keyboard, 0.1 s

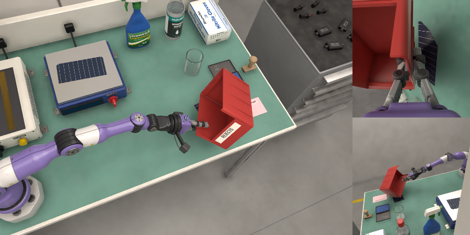R 177 888 421, 88 44 19, -40 88 -25, 3. Camera 988, 8 89 45, 100 -9 0

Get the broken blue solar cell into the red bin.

> f2 x3
